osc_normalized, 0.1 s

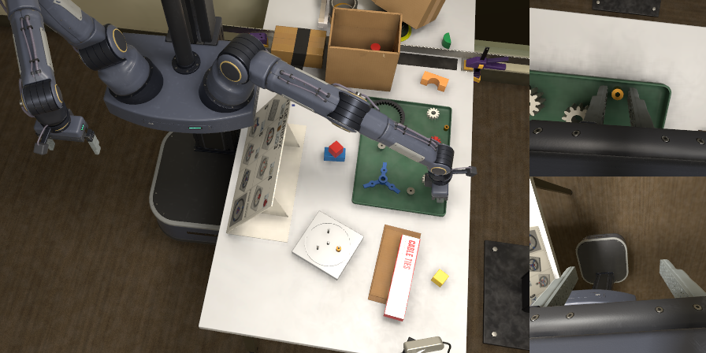R 409 -176 439, 0 0 -100, 0 -100 0, 110. L 238 826 21, 1 21 -98, 100 -3 0, 27. Base. Camera 1100 454 1792, -44 -9 -90, -13 99 -4

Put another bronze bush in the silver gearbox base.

[0.000, 0.000, 0.000, 0.000, 0.000, 0.000, -1.00, 0.000, 0.000, 0.000, 0.000, 0.000, 0.000, 0.95, 0.000, 0.000, 0.000]
